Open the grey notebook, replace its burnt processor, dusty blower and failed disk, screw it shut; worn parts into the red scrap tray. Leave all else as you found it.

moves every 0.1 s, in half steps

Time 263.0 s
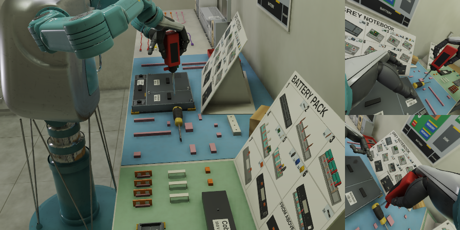C526 R500596553507599512588488546035t516513624i521563625m505563625e451554466 L491610603493545411400500508060t515506624i515404627m506457574e441584715

R469486456500484500500e432496463 L483496568526524498500e462416529
R470488453500484503500 L482496566529522496500e461420522
R470490450500482503500 L482498569530520493500e454436519
R470490450500482500500 L480502570530520493500
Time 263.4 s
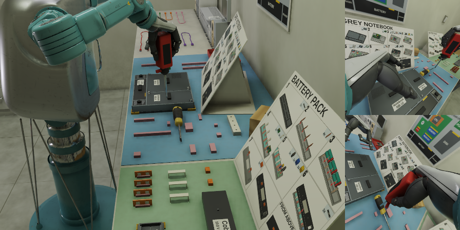C526 R493594543505599513582488556035t516513624i521563625m505563625e437557459 L486610618482562423403500523060t515506624i515404627m506457574e432568720

R465486444500480500500 L474502579533524490500
R456480431498476501500 L465502596540530487500
R450476420498472501500 L457498610545534484500
R448478417498470501500 L453498615546536481500
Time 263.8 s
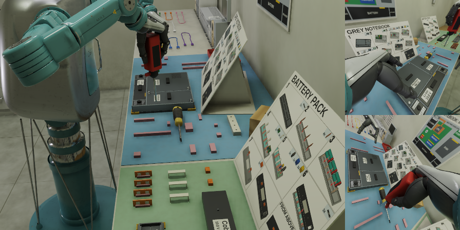C526 R484590529503599514571488569035t516513624i521563625m505563625e420567454 L480611639477581446409501541060t515506624i515404627m506457574e416568724

R454482425498472501500 L454498619546536478500
R462486439498478501500 L458500621544534475500
R473492458498484501500 L458502621542534473500e416532491
R487496480 L459504618541532472500
